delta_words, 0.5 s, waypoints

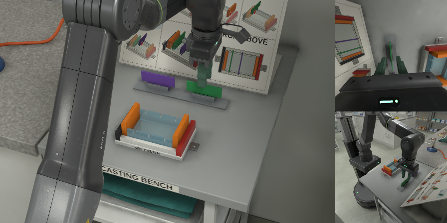R 81 745 990, 0 100 0, -35 0 -94, 29. Camera 815, -1 65 76, 100 1 0

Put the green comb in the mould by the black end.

R down 27 away 2 tipaway 0 close 13
